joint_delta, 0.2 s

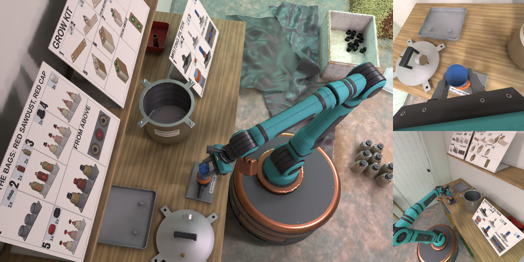R joints -58 -25 123 -11 44 -163, 342 388 147, 44 45 -77, 72 -70 0, 41. Base. Camera 136 876 1546, 20 -40 -89, -87 -49 2

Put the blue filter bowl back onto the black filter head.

R500501501501501499489 B500500500
